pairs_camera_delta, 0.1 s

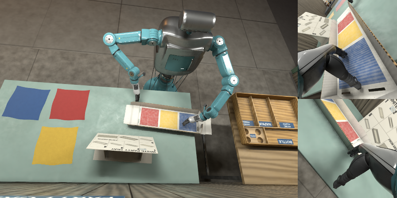R -107 -46 1376, -15 29 95, 18 95 -26, 96, tips 16 -12 123, 21 106 124, 4 106 125. L 342 195 1354, -5 47 88, 97 -18 15, 96, tips 15 12 123, 21 -106 124, 5 -103 124. Base. Camera 2076, 13 -42 -90

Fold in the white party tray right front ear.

R: position x=+0 y=+2 z=+0 rotation rx=+0.1 ry=+0.0 rz=+0.0 thumb thumb_x=+1 thumb_y=+1 thumb_z=+0 index index_x=+0 index_y=+0 index_z=+0 middle middle_x=+0 middle_y=+0 middle_z=+1 | L: position x=+1 y=+4 z=+14 rotation rx=+1.3 ry=+2.3 rz=-0.8 thumb thumb_x=+0 thumb_y=+0 thumb_z=+0 index index_x=+0 index_y=-1 index_z=+0 middle middle_x=-1 middle_y=-7 middle_z=+2 | base forward=+0 left=+0 turn_left=+0.0
